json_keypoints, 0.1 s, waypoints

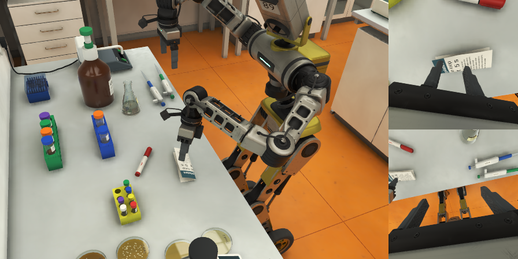R 458 -100 275, 0 0 -100, 0 -100 0, 110. L 507 185 71, 22 11 -97, -54 -81 -21, 43. Camera 796 966 871, -29 -71 -64, -93 37 2
{"right": {"points": [457.9, -100.2, 395.3, 457.8, -35.2, 275.3, 458.0, -165.2, 275.3]}, "left": {"points": [480.3, 172.4, 187.1, 489.8, 159.5, 64.1, 524.0, 210.6, 77.4]}}

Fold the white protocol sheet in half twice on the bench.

{"right": {"points": [457.9, -100.3, 395.0, 457.7, -35.2, 275.0, 457.9, -165.2, 274.9]}, "left": {"points": [504.2, 166.8, 183.3, 499.9, 141.9, 62.8, 512.9, 195.6, 63.9]}}
